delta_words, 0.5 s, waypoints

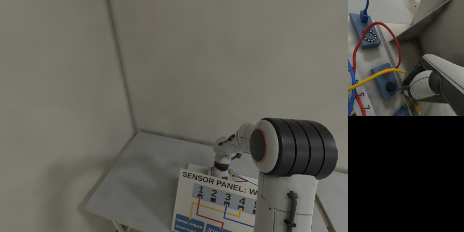R 203 781 386, -28 94 21, 17 26 -95, 0, tips 22 57 178, 23 74 179, 9 62 95, -14 58 85, -30 57 77. Base. Camera 815, 0 58 82, 100 0 0

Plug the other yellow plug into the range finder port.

R left 1 up 13 away 3 tipnear 2 cw 3 tipleft 1t501516495i502485495m500502494r499503494l500501496 B500500500
